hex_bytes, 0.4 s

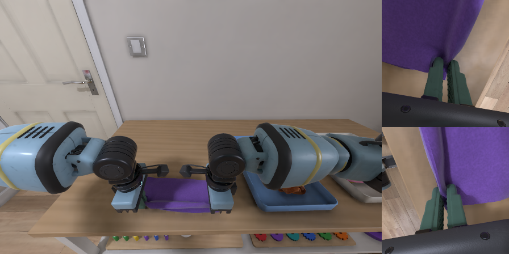R 66 401 201, -2 100 2, -2 -2 100, 7. L -151 406 210, 2 100 7, 2 7 -100, 8. Base. Head 0 32. Camera 1188, 0 53 85, 100 0 0

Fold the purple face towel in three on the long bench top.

7F881577E7A97F5804F4F7ED7EE78082C7E7803EEF800800800800800
